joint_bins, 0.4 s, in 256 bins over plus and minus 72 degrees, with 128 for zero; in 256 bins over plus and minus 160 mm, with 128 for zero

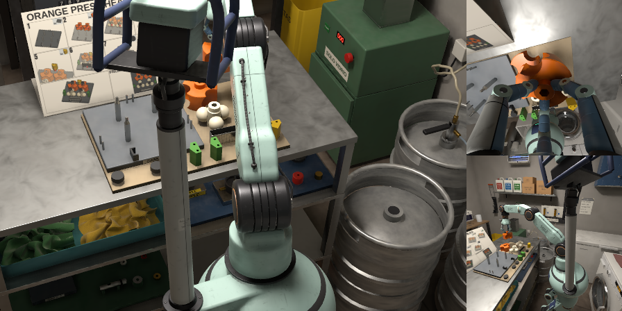R joints 15 40 48 2 84 118, 607 -162 211, 0 -1 -100, -69 -73 0, 24, tips 0 -19 146, 17 10 146, -18 11 146. Torso joints 279. Base. Camera -1017 544 1444, 66 -31 -69, -39 -92 4

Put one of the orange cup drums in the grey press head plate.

113 118 145 127 121 108 16 128 128 128 128 128 128 128 128 128 128 128 128 128
